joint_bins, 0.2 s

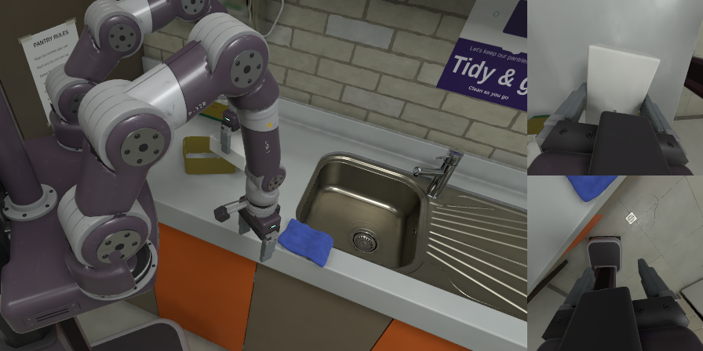R joints -11 20 33 113 2 14 0, 359 -126 142, 0 1 -100, 16 -99 -1, 80. L joints 8 37 21 93 0 29 -73, 469 249 138, 0 0 -100, -91 -42 0, 91. Torso joints 880. Base. Camera 78 -584 833, 39 64 -67, 90 -43 11

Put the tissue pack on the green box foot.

129 130 127 125 129 130 125 216 127 131 127 125 127 130 130 226 128 100 150 143
